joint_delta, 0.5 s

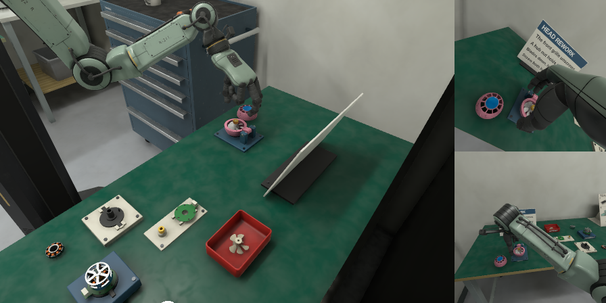R joints -19 19 98 -29 -92 46, 653 108 93, -1 -1 -100, 83 -56 0, 80, tips 19 7 149, 31 106 150, 8 106 150, -13 48 80. Torso joints 663. Base. Camera 711 -661 569, -9 75 -66, 99 13 1

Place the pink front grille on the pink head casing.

R502505477655620251501t500500500i500500500m500500500r500500500 B500500500
